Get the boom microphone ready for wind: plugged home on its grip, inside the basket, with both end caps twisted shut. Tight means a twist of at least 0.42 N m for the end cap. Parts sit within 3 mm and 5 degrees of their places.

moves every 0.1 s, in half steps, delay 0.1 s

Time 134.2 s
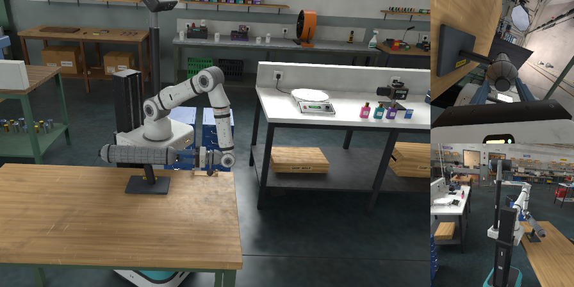C527 R464692582400500500500410456060e498603600

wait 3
R510498499
R521498499
R534498501
R541496500
R541484497
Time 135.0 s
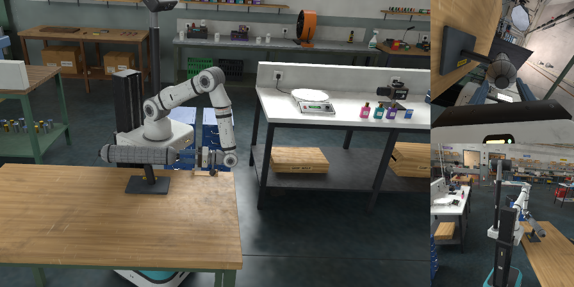C527 R467692582400500500500410456060e500604601

R536472491
R532460487
R530454485
R527454488
R523458489
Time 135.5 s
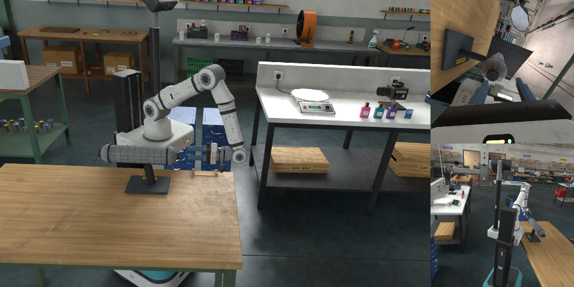C527 R477684580400501500499410456060e499601604

R519466491
R516474493
R509486497
hold
hold
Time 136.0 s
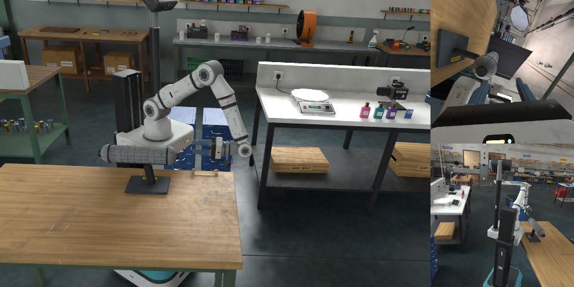C527 R482676578400501500500410456060e498598606

hold
hold
hold
hold
hold
